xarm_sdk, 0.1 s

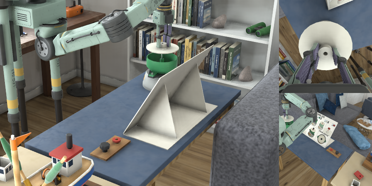R 560 347 206, 0 0 -100, -35 -94 0, 34. Base. Camera 1509 -1378 862, -48 77 -42, 85 53 1
arm.set_servo_cartesian([559.6, 347.0, 205.5, 180.0, 0.0, -20.2])
arm.set_gripper_position(239)
base.move(0.0, 0.0, 0.0)

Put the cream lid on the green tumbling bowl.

arm.set_servo_cartesian([559.4, 347.4, 200.3, 180.1, 0.0, -20.2])
arm.set_gripper_position(0)
base.move(-0.1, 0.0, 0.0)
